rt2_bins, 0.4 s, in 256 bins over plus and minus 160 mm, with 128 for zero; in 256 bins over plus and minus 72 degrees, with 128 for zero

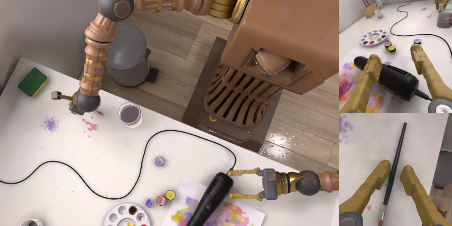R 468 -586 776, -1 -47 -88, -100 2 0, 19. L 529 13 902, 40 -88 -24, -90 -43 5, 50. Camera 576 -179 1910, -17 -7 -98, -39 92 0

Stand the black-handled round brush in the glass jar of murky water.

0 128 128 124 128 128 128 207 128 128 128 128 128 128 128
